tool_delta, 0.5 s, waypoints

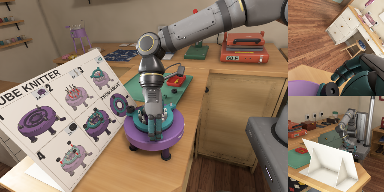R 3 305 324, 0 100 1, -15 1 -99, 36, tips 13 16 104, 18 64 105, 4 64 105. Base. Camera 425, -6 52 85, 99 11 0

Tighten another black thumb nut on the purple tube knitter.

R500499501500500496492t500504501i500496501m500495500 B500500500
